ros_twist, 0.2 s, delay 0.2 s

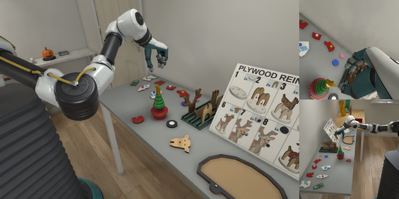R 484 -480 1042, 5 -1 -100, 95 -30 5, 35, tips 15 22 125, 24 71 125, 6 72 125, -10 40 66, -21 39 60. Base. Camera -139 -858 1297, 72 49 -50, 53 -85 -8

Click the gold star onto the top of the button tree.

finished: true
